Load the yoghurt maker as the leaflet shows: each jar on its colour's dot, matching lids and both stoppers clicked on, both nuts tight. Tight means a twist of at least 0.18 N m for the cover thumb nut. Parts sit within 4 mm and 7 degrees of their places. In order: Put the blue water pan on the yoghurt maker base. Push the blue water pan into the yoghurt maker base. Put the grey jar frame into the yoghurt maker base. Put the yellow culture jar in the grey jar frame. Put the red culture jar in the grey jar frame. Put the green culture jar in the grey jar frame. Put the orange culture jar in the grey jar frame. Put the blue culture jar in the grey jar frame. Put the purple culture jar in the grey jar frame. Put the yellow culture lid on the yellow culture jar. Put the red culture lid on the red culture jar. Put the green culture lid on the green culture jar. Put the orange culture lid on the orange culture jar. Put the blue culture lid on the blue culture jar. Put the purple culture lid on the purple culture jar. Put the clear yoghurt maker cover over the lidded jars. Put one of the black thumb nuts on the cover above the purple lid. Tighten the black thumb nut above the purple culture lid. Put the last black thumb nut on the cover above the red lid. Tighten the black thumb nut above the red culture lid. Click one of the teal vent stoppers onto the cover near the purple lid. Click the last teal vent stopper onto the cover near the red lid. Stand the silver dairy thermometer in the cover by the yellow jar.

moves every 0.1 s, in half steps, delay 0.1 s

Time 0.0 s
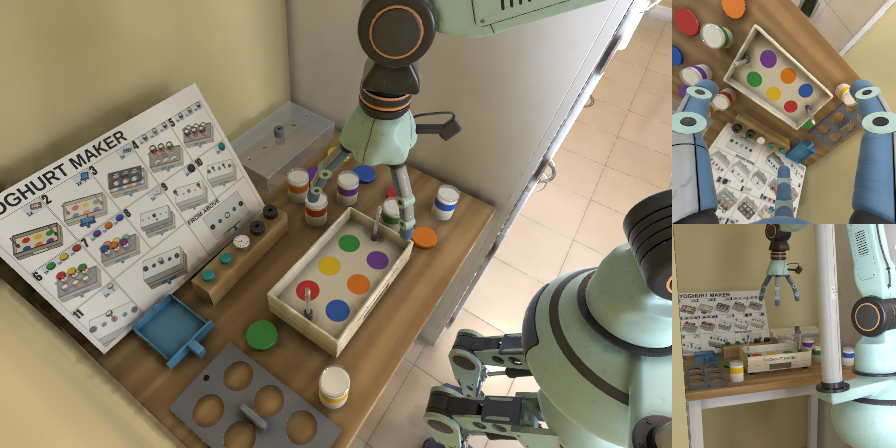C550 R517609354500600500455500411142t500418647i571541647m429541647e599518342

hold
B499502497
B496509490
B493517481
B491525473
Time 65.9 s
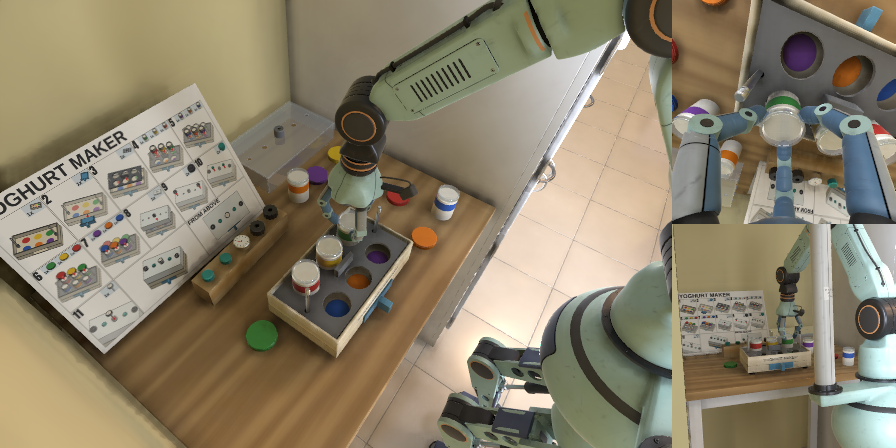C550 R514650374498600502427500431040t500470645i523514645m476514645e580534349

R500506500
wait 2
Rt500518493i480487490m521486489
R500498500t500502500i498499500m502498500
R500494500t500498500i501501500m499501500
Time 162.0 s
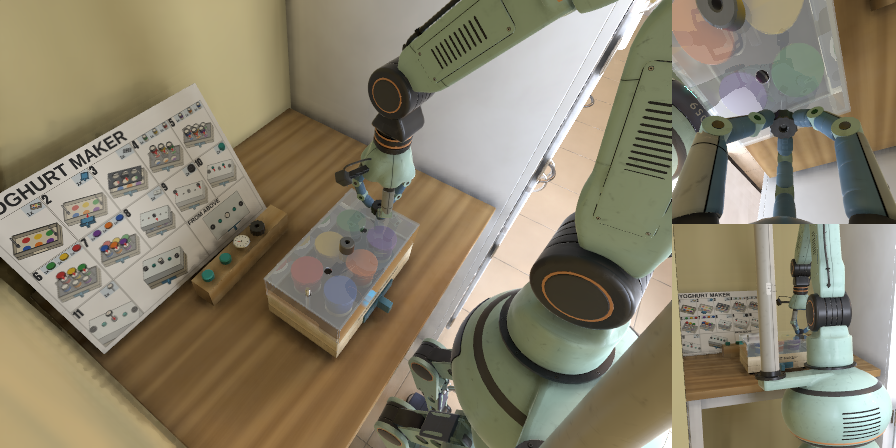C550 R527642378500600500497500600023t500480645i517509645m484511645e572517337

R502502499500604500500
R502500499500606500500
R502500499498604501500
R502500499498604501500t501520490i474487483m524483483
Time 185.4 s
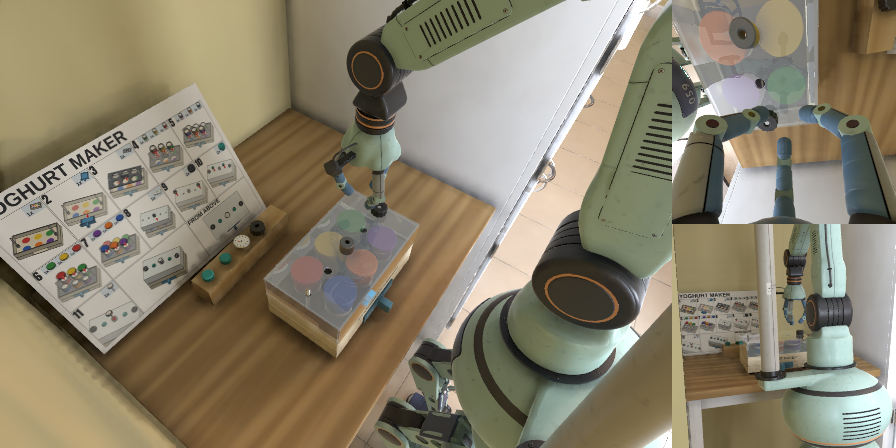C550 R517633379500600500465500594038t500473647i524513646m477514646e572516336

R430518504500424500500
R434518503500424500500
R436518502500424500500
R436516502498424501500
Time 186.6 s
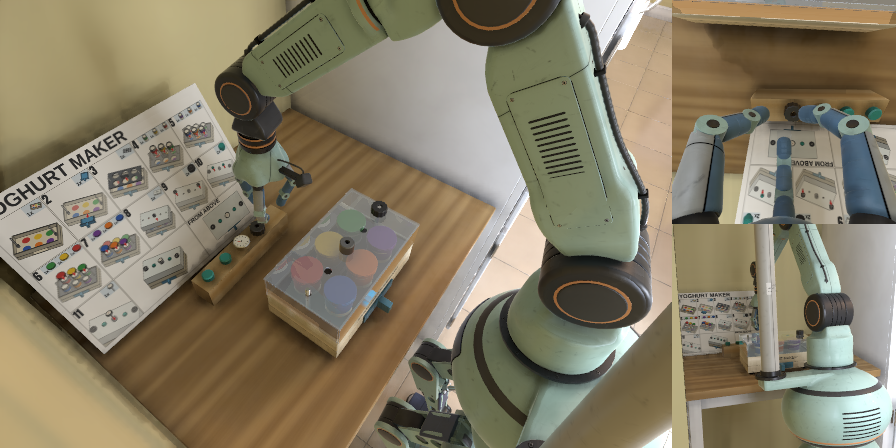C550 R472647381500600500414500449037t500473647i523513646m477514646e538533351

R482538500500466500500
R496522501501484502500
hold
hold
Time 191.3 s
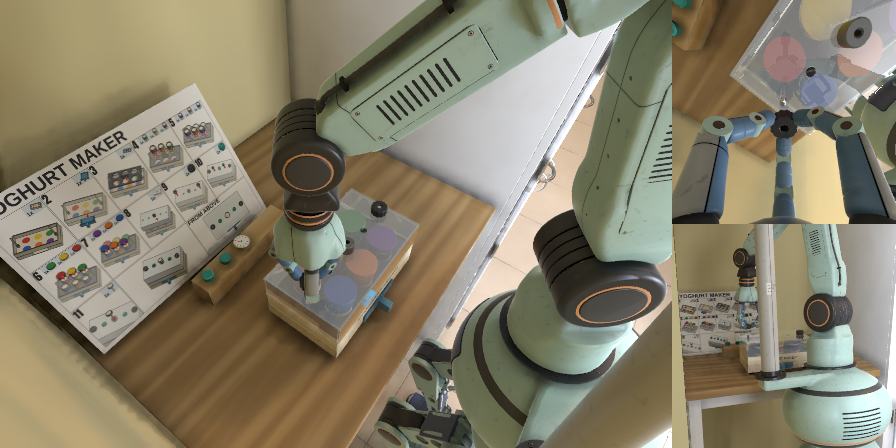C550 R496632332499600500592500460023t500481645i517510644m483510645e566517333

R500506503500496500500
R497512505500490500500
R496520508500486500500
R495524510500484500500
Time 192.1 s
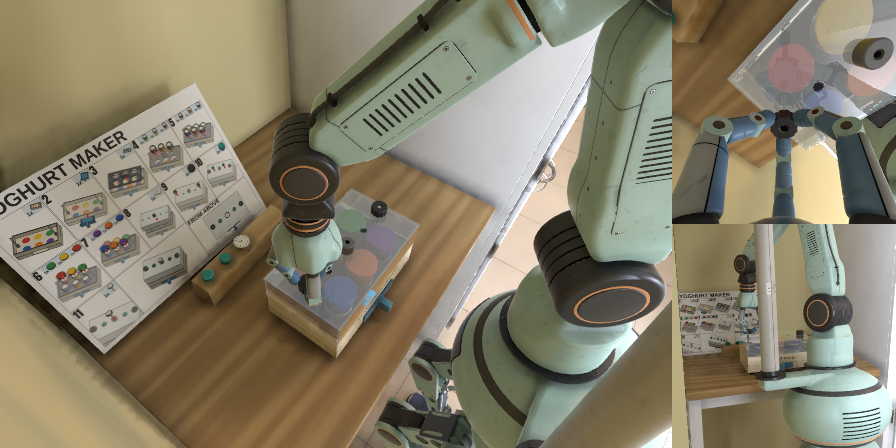C550 R495638334500600499596500471023t500481645i517510644m483510645e561519334

R500516500
R501514502t500519490i476485484m526486483
R501508502
hold
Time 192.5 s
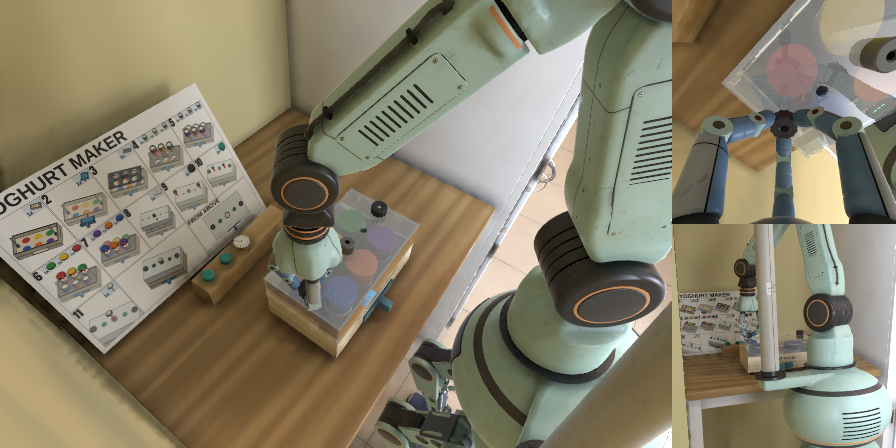C550 R495642334500600499596500471023t500481645i517509644m483510645e559519334

hold
R501502502502502499500
R501502502502522499500
R501502502500548500500
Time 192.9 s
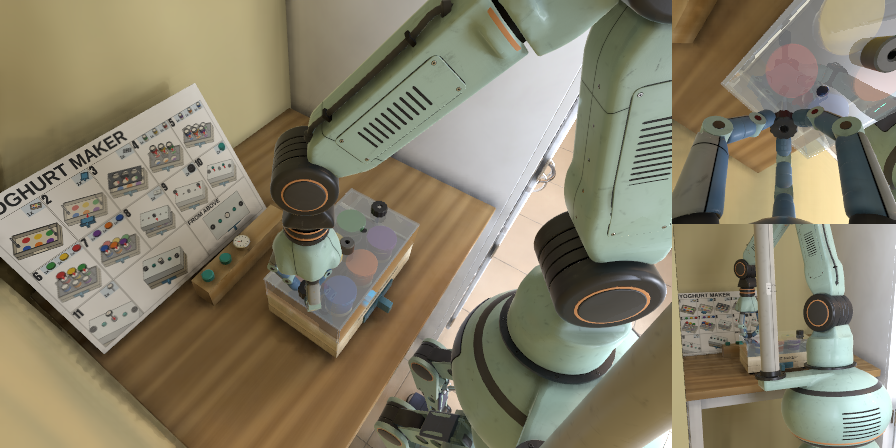C550 R495642334500600500595500468023t500481645i517509644m483510645e559519334

R501502502500574500500
R501502502500594500500
R500502503500604500500
R501502502500604500500
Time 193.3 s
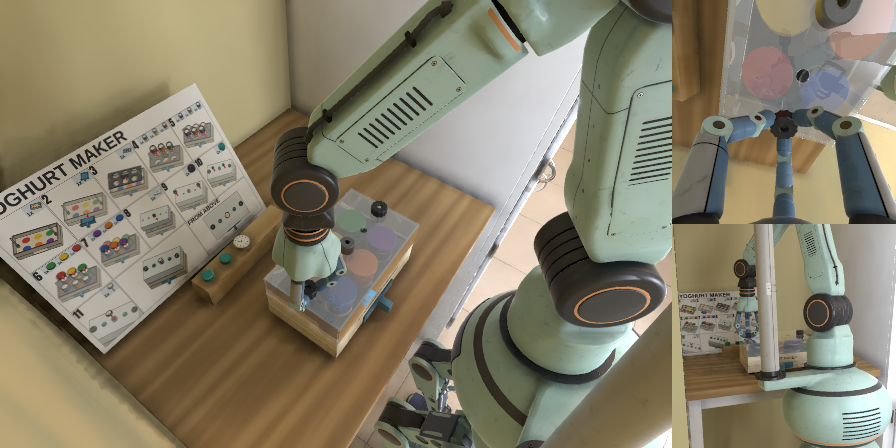C550 R495642334500600500561500421023t500481645i517509644m483510645e559519334

R501502502500604500500
R500502503498604501500
R501502502498606501500
R501500502499606498500
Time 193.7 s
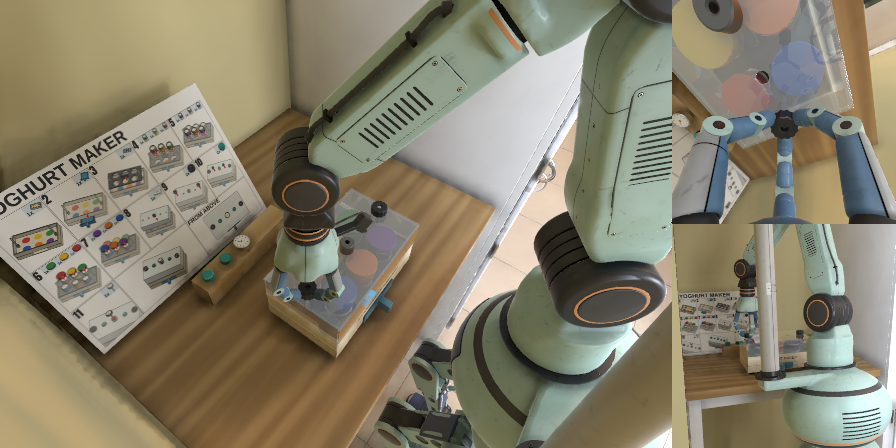C550 R495642334499600500488500401023t500481645i517509644m484511645e559519334

R500500503499606498500
R500502503500606500500
R501502502500604500500i474487484m524484483
R501500502500604500500
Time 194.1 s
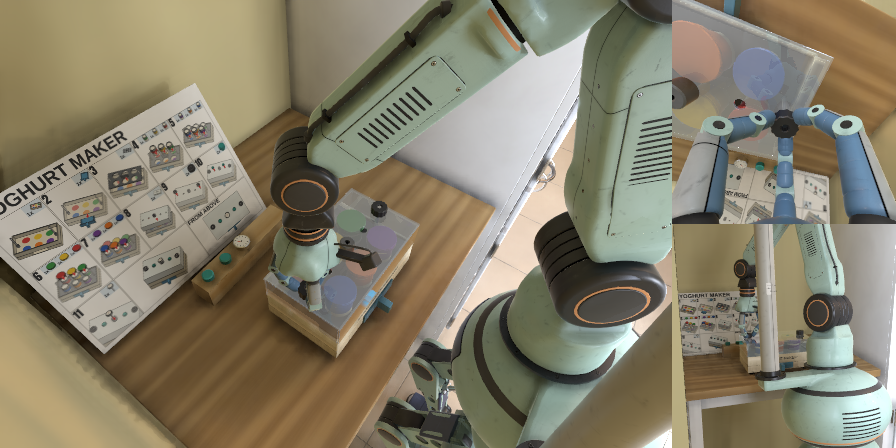C550 R495642334500600500421500439023t500481645i518508645m484511645e559519334

R501500502498604501500
R501502502498604501500
R501500502500604500500
R500500503500604500500
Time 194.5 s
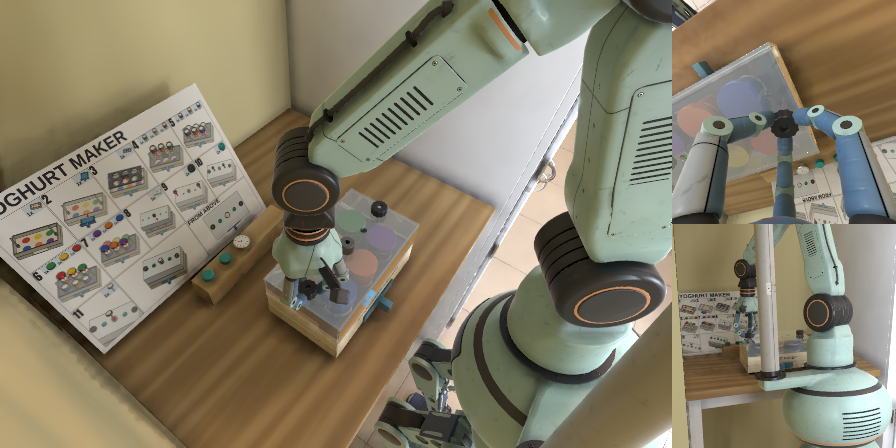C550 R495642334500600500401500511023t500481645i518509645m484511644e559519334

R500500503500606500500i473488483m523483483
R500500503498604501500
R500500503498606501500
R500500503500604500500
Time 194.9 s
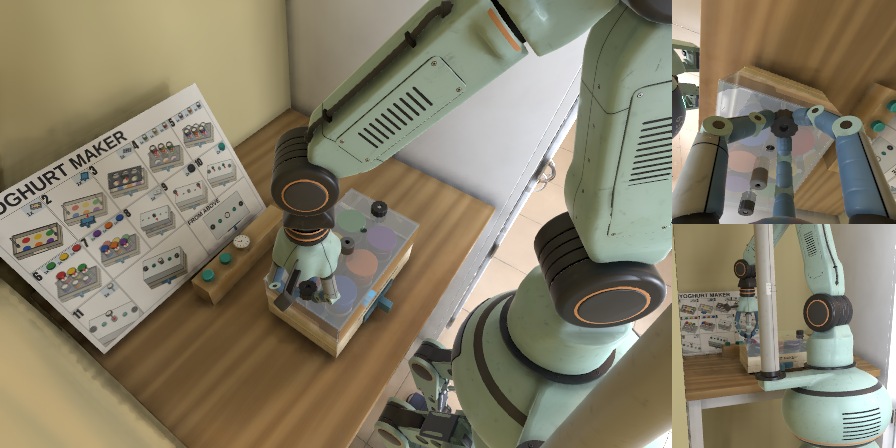C550 R495642334500600500438500578023t500481645i518509645m484510644e559519334

R500500503500604500500
R501498502500604500500
R501498502500604500500
R500500503500606500500
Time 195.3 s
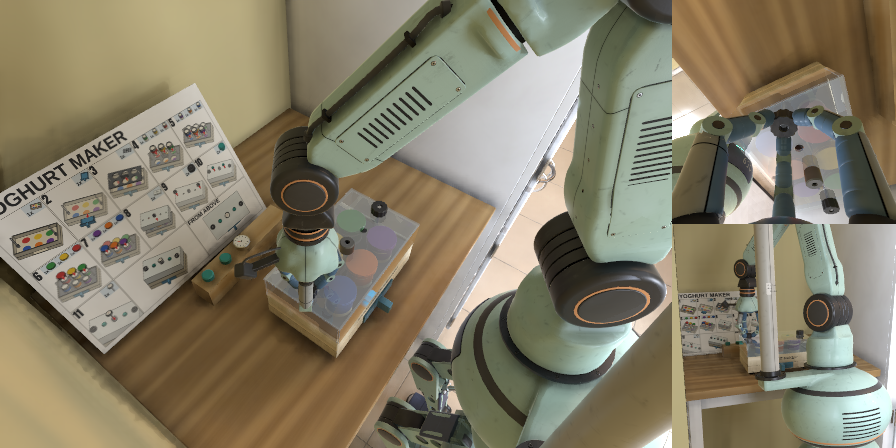C550 R495642334500600500511500599023t500480645i517509644m484509644e559519334

R500500503500606500500
R501498502500604500500i475489485m524485484
R501498502500604500500
R501500502500598500500
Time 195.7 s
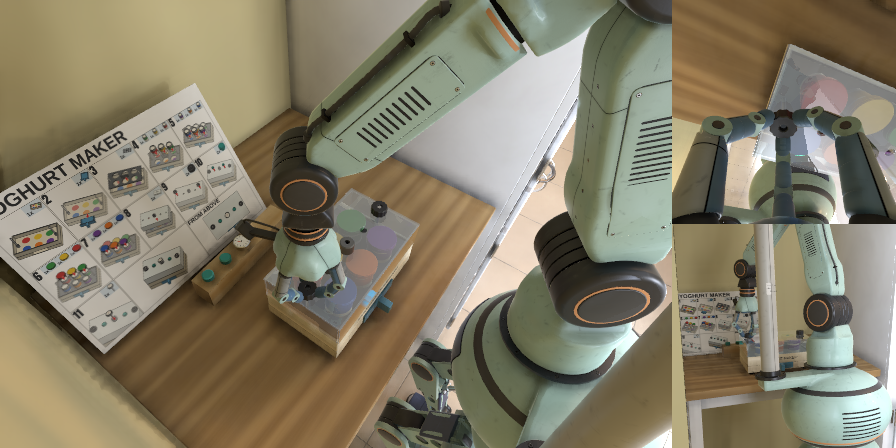C550 R495642334500600500578500563023t500480645i517509644m483509645e559520334

R500500503501562502500
hold
R501498502500504500500i477487485m525486483
hold
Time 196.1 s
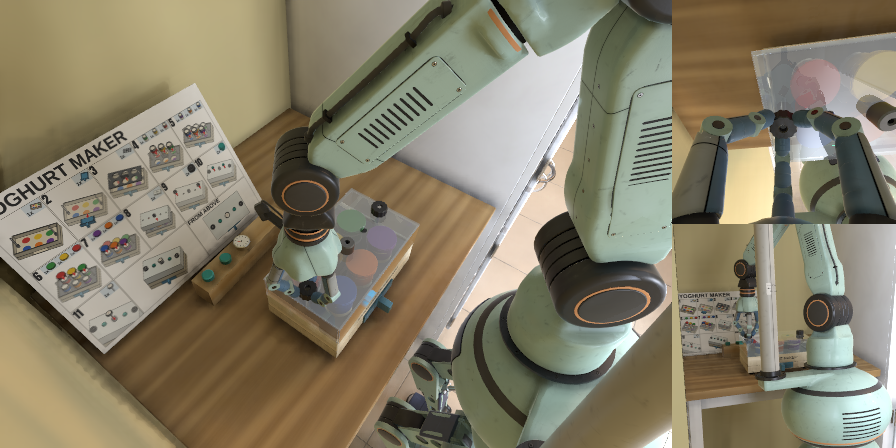C550 R495642334500600500595500530023t500480645i516510644m482508645e559519334

hold
R498496501500494500500t500515492i482490489m520490488
R498494501500484500500t500505498i493496497m507496497
R498494501500462500500t500499500i501500500m499500500
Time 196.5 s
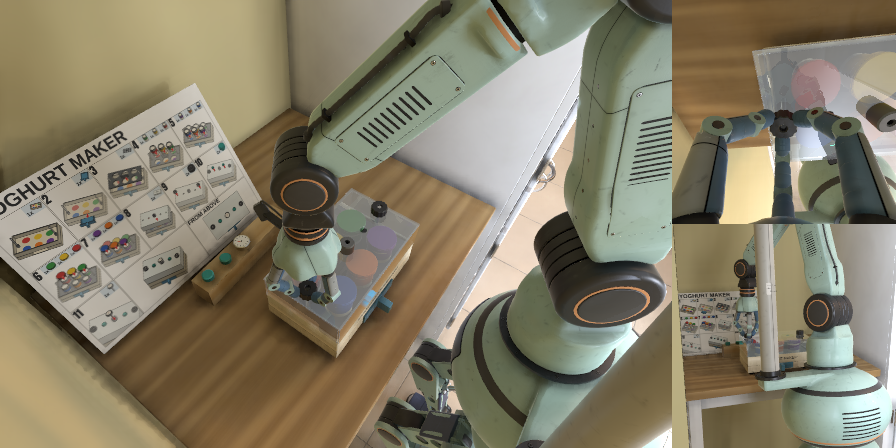C550 R495642334500600500594500534023t500480645i516510644m482508645e559519334

R500494500500436500500t500497500i503501500m498501500
R500496500500410500500t500497500i503501500m498502500
R500498500500394500500
R500500500500386500500
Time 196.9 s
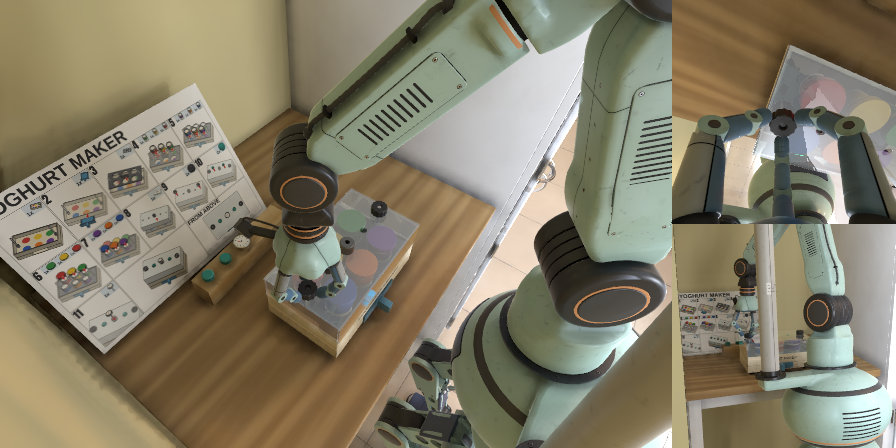C550 R495641334500600500563500578030t500476645i519511645m479510645e559519334

R500500500500384500500t500498500i503501500m499502500
R500500500500384500500t500497501i504502501m498503501
R500500500500384500500
R501500502500384500500t500498501i503502501m498502501
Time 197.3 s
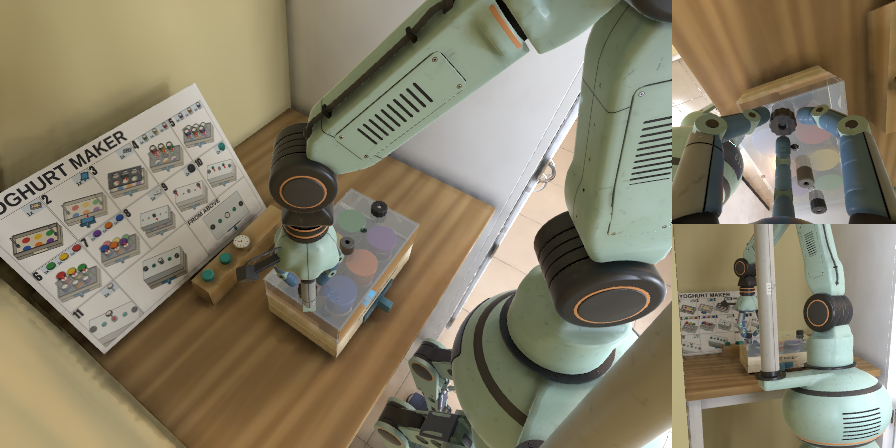C550 R495641334500600500480500598035t500474646i522512645m477512646e559519334

R501500502501386502500
R500500500501384502500
R499500498502384499500
R500502500502384499500
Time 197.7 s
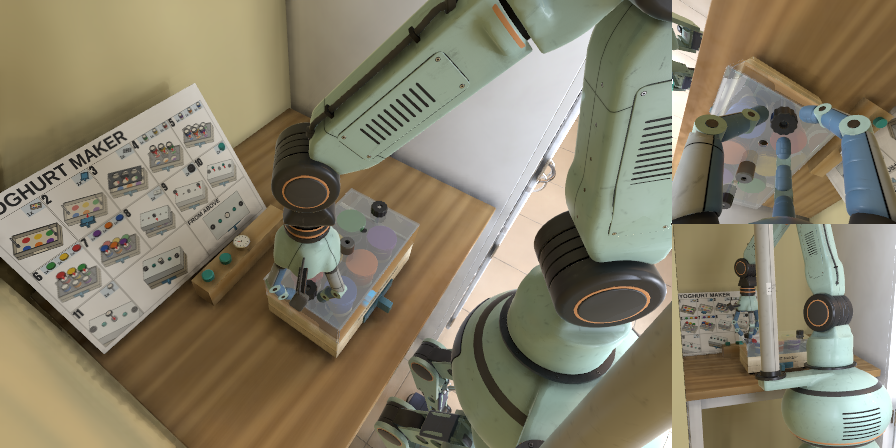C550 R495641334499600500412500548039t500473647i524514646m476513647e560519334

R500502500500382500500
R500500500500382500500
R500498500502384499500
R500500500502384499500
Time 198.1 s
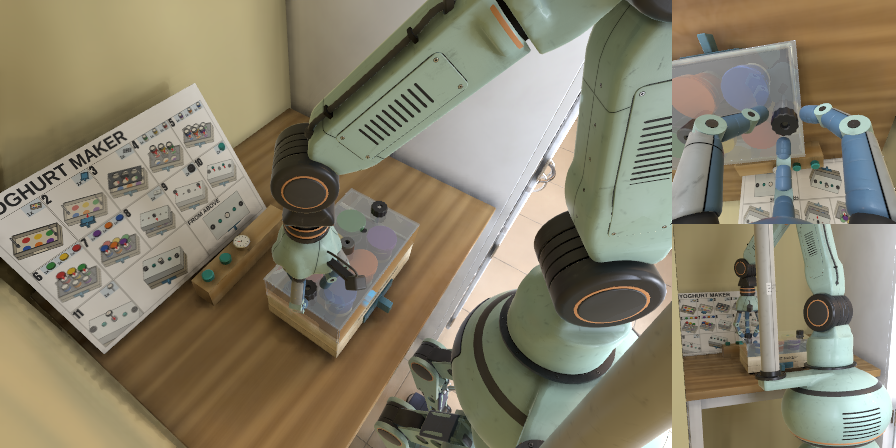C550 R495641334500600500408500461039t500473647i524514646m476513647e559519334

R500500500500386500500
R500500500500386500500
R500500500500382500500
R500500500500384500500
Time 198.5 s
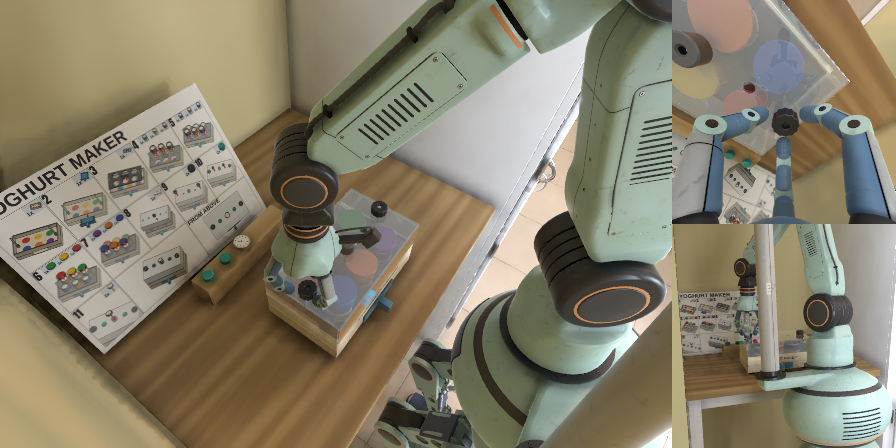C550 R495641334500600500470500405039t500473647i524514646m476513647e559519334

R500500500500384500500
R500500500503382500500
R500500500503386500500
R500500500500404500500
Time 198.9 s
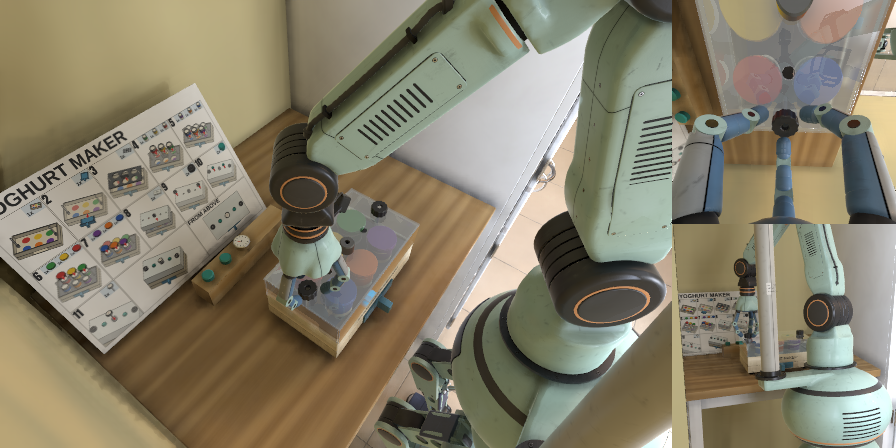C550 R495641334500600500554500416039t500473647i524514646m476513647e559519334

R500500500500428500500t500506500i496498500m505497500
R500500500500454500500t500511500i491495500m510495500
R500500500500474500500t500510500i491494500
R500500500500488500500t500505498i494496498m508496497
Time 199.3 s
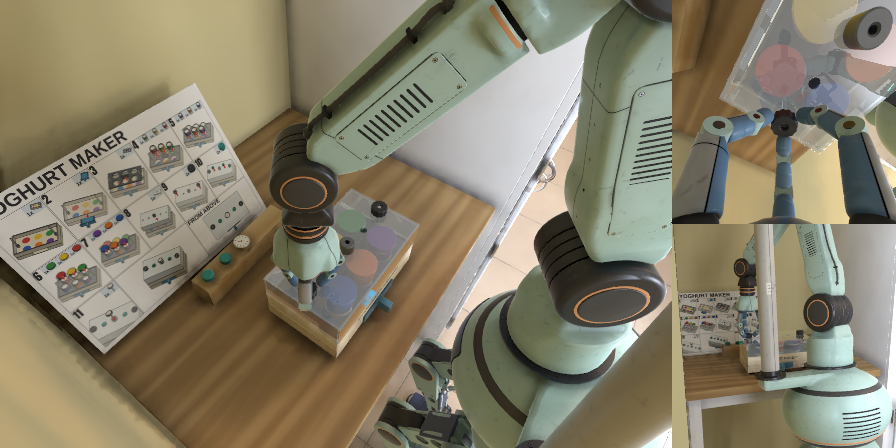C550 R495641334500600500587500451027t500480647i519511646m480511647e559519334

Rt500510494i487492492m516491490
Rt500515491i481489488m522488486
Ri482490489
R500498500500502500500
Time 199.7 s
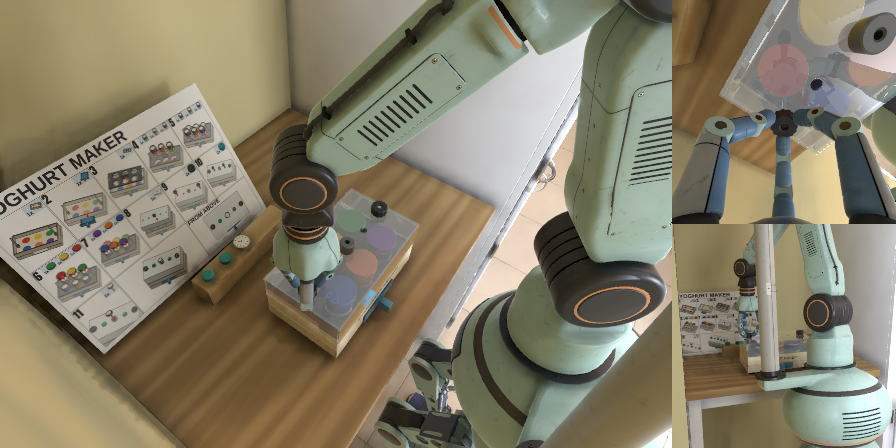C550 R495641334500600500589500454023t500481646i517510645m482510646e559519334

R500498500500512500500i483490490
R501498502500526500500
R501498502500548500500m520488488
R501498502500570500500i481491489m521487487
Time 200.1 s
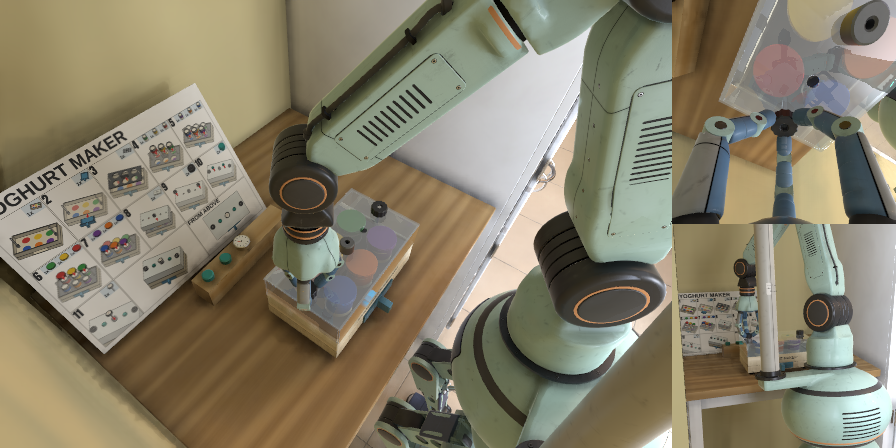C550 R495641334500600500581500441023t500481645i517509645m482510646e559519334

R501498502500592500500i482491490m520488488
R500498500500608500500t500516492i479490488m522486486
R500498500500616500500t500518490i477488485m525484483
R500498500498614501500t500520488i474487482m527483480
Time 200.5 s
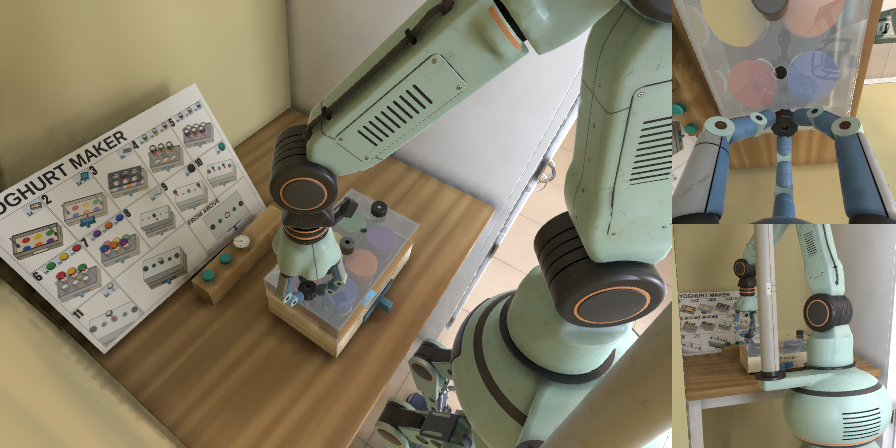C550 R495641334500600500521500402023t500481645i517509645m482510646e559519334

R500498500498614501500t500520489
R498498501500618500500m527483481
R498498501500618500500i474487483
R498498501500616500500
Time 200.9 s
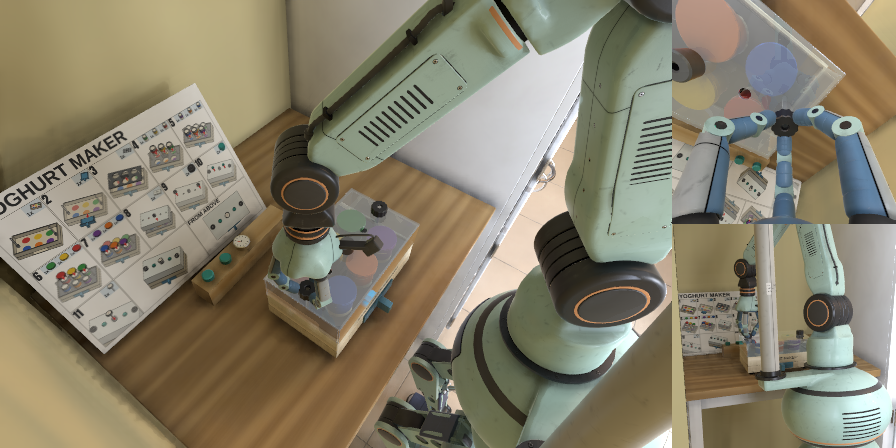C550 R495642334500600500439500421023t500482645i518509645m483510646e559519334

R498498501500616500500
R498498501498616501500
R498498501498618501500
R498498501500616500500i472488482m525482481
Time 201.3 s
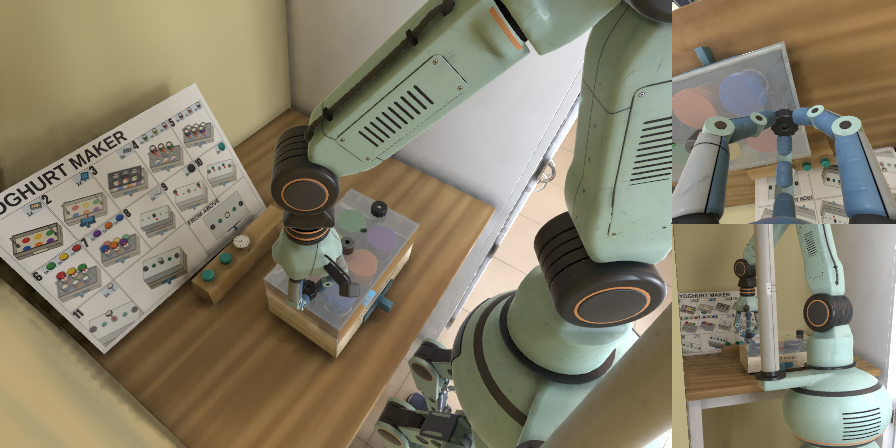C550 R495642334500600500401500485023t500482645i518509645m483510646e559519334

R498498501500614500500
R500498503498614501500
R500498503498614501500
R500498503500618500500
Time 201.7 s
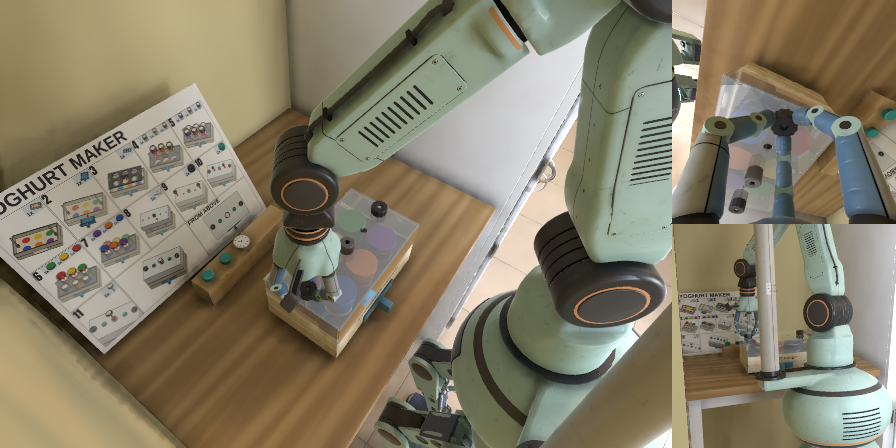C550 R495642334500600500432500574023t500481645i518509645m483509645e559519334

R500498503500618500500
R500498503500616500500
R500498503500614500500i473489483m525483482
R500498503500614500500
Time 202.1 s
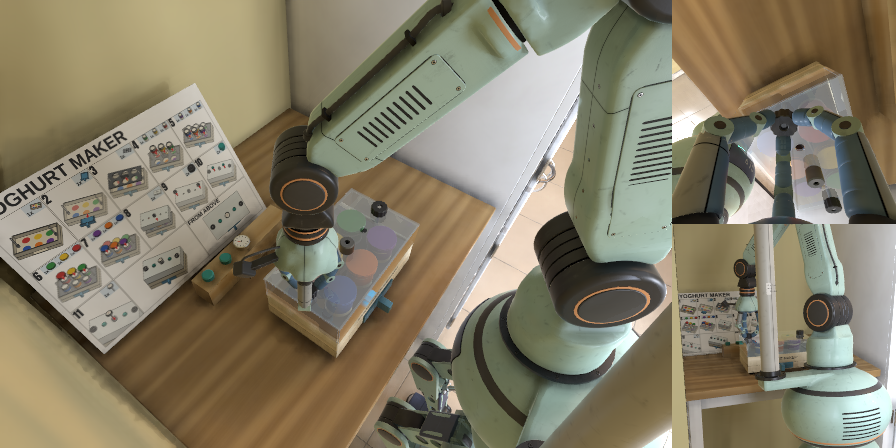C550 R495642334500600500503500600023t500481645i517509645m483509646e559519334

R500498503500614500500
R501498502500614500500
R501498502500600500500
R501498502500578500500
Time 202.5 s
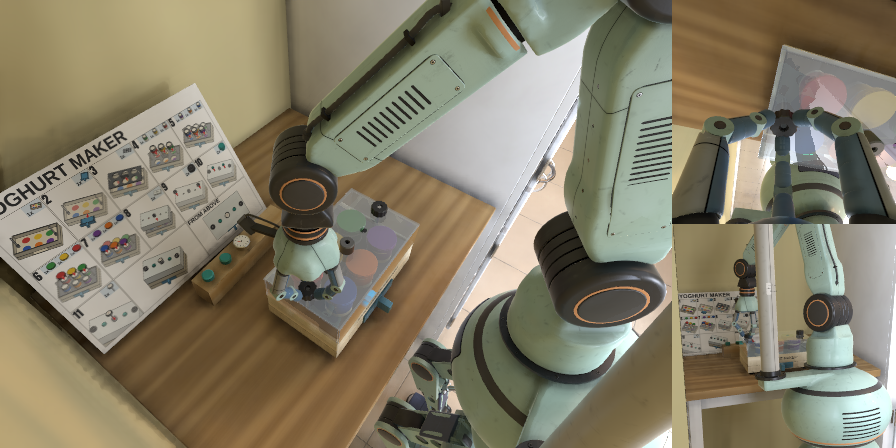C550 R495642334500600500584500555023t500481645i516510645m482508646e559519334

R501498502500544500500
Rt500518490i477489486m524486484
Rt500515493i481492490m520488488
Rt500517491i479490487m523486485
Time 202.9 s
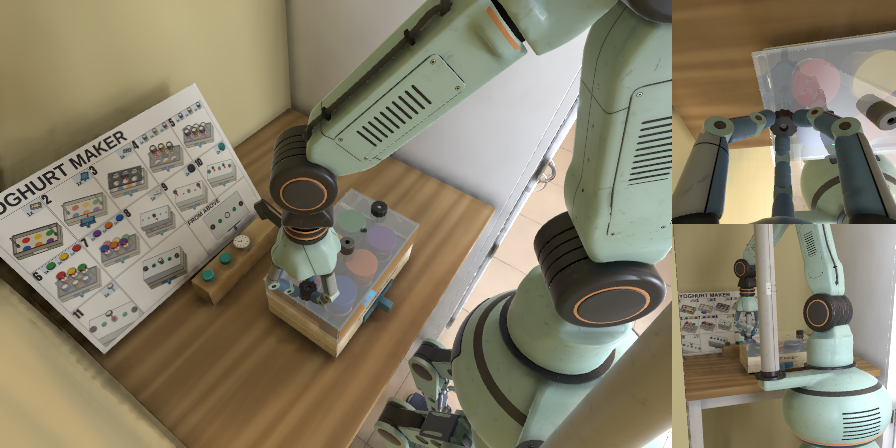C550 R495642334500600500595500530023t500481645i516510645m481509646e559519334

Rt500514493i482492490m519489489
R501498502500494500500t500505498i494497497m507496497
R501500502500484500500t500499500i501500500m499500500
R500500500500460500500t500497500i503502500m498502500
R500500500500436500500t500496500i504502500m497503500
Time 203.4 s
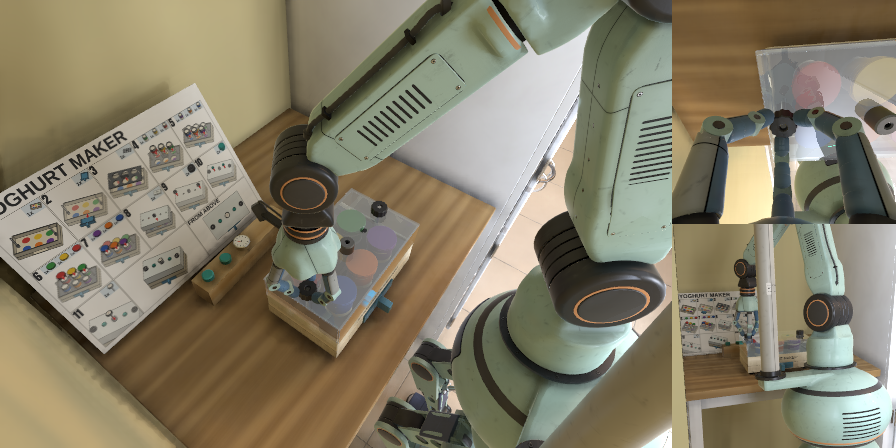C550 R495642334500600500592500539027t500479646i517510645m479509646e559519334

R500500500500410500500
R500500500501392502500
R500500500501386502500t500498500i502501501m499502500
R500500500502384499500t500497500i503501501m499502500
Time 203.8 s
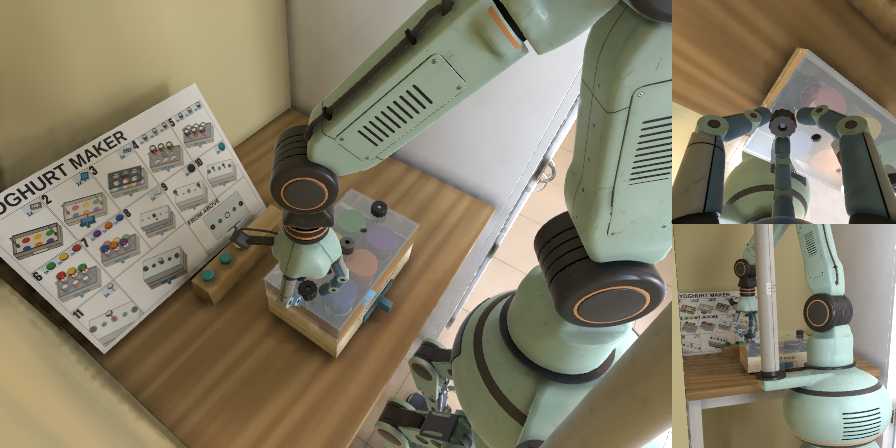C550 R495642334499600500545500589033t500475646i521512645m477511646e559519334

R500500500502384499500t500497501i503501501
R500500500500384500500i502501501
R500500500500384500500m499501500
R500500500500382500500
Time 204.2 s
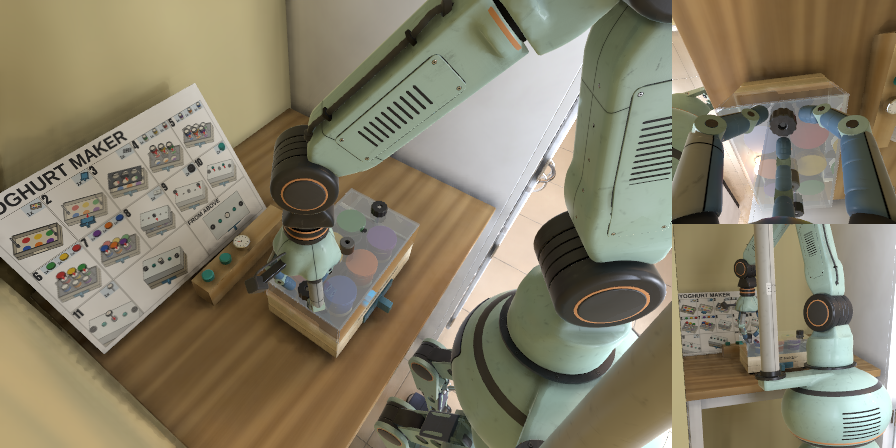C550 R495642334500600500459500591039t500472647i524513647m476513646e559519334

R500500500500386500500
R500500500500384500500
R500500500502384499500
R500500500502384499500
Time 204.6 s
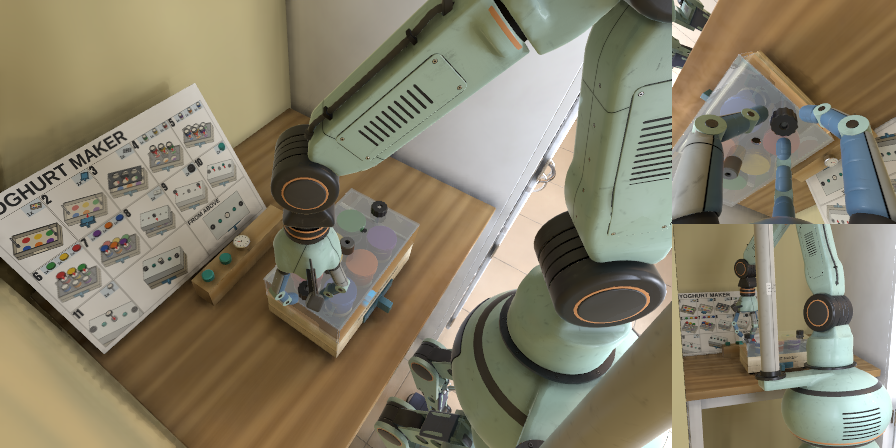C550 R495642334500600500404500527040t500472647i524514647m476514646e559519334

R500500500500382500500
R500500500500382500500
R500500500500382500500
R500500500502384499500
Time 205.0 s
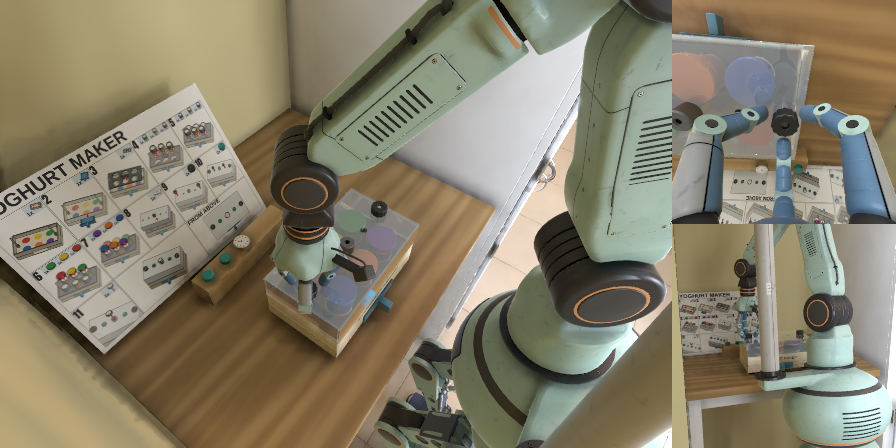C550 R495642334500600500418500443040t500472647i524514647m476514646e559519334

R500500500503384500500
R500500500500386500500
R500500500500384500500
R500500500500384500500
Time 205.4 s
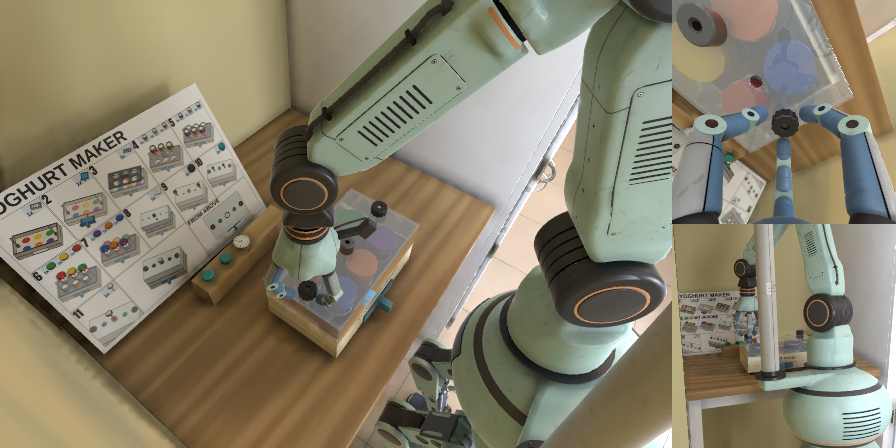C550 R495642334500600500492500400040t500472647i524514647m476514646e559519334

R500500500500386500500
R500500500500388500500
R500500500501404502500
R500500500501428502500t500506500i494497500m505498500
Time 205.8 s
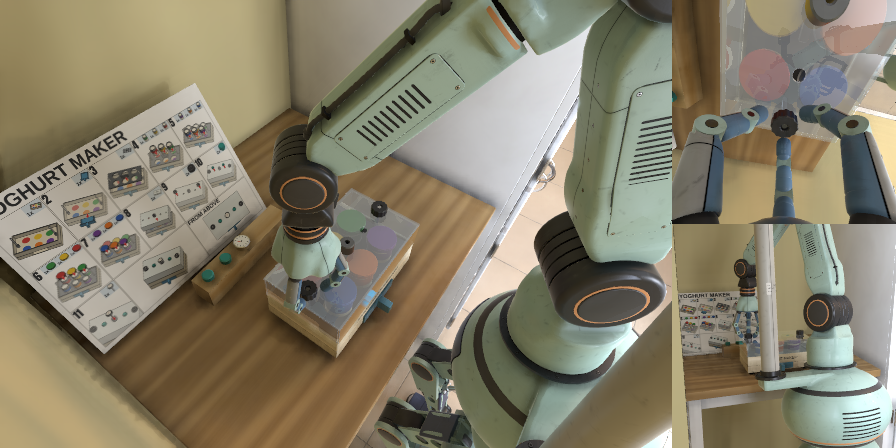C550 R495642334500600499569500428040t500472647i524514647m476514646e559519334

R500500500500452500500t500512500i490494500m510495501
R500500500500474500500t500508500i495497500
Rt500506500i495497500m505497500
R500500500500498500500t500509496i488493494m511493494
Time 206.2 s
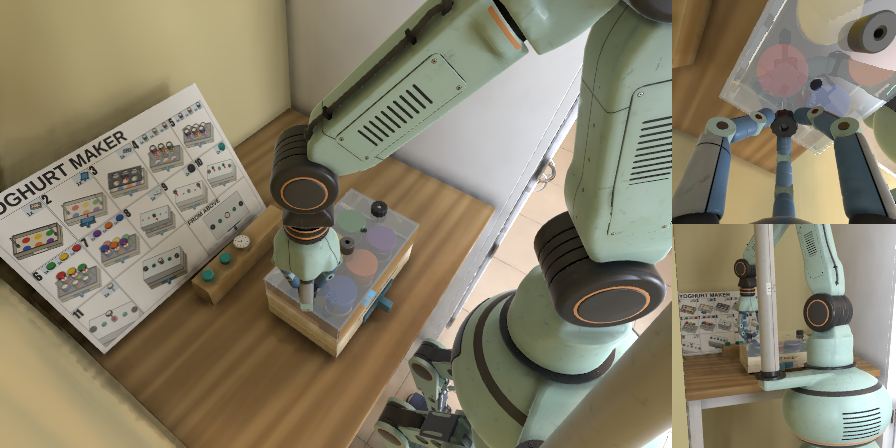C550 R495642334500600500588500453027t500480648i518511648m481511648e559519334

Rt500517491i478487486m522488486
Rt500520489i475485483m525486483
R500500500500502500500t500520489i475485483m526485483
R500500500500512500500t500522488i473485481m528484481
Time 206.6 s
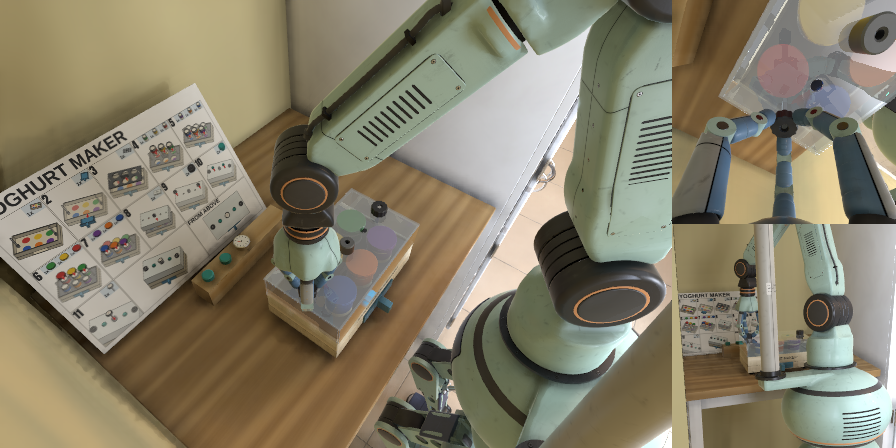C550 R495642334500600500588500453023t500481647i517509646m482511647e559519334

R500498500500526500500t500522487i472484480m529483480
R500498500500548500500t500523487i471485480
R500498500500570500500t500522487
R500498500500592500500
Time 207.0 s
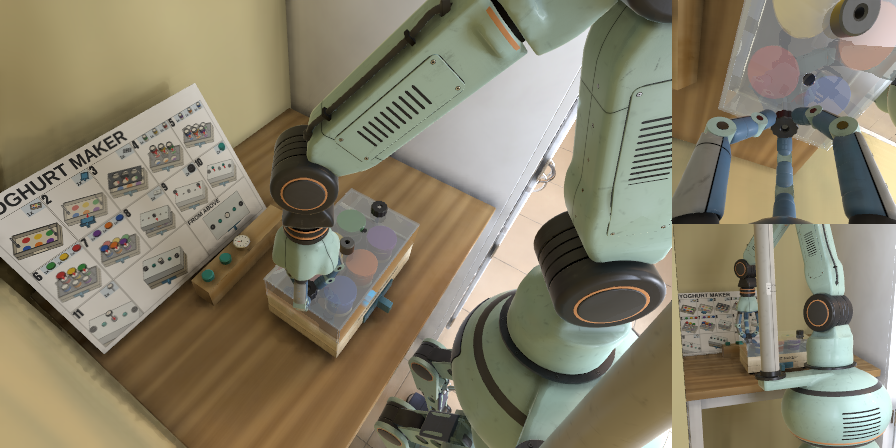C550 R495642334500600500572500431023t500482646i517508646m482511647e559519334

R500498500500608500500i469486479m529482479
R500498500500614500500
R499498498500618500500
R499498498500618500500
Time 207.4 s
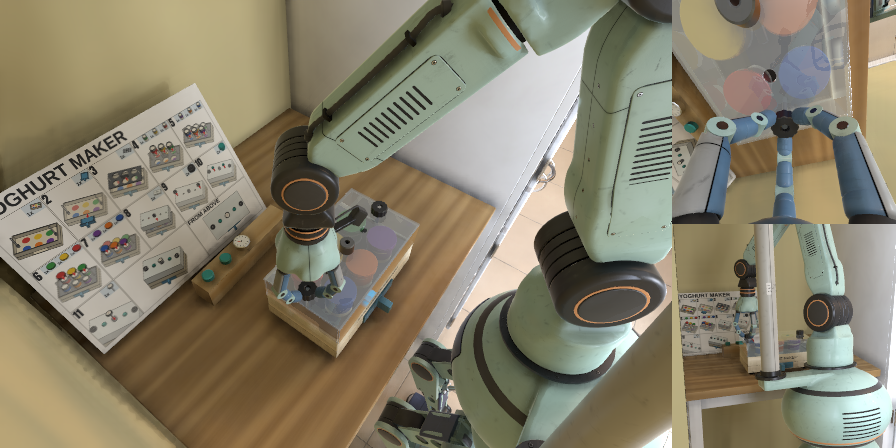C550 R495642334500600500499500400023t500482646i518508646m482511646e559519334

R497498500500614500500i469487479
R498498501498614501500
R498498501498616501500
R496498501500616500500i468488480
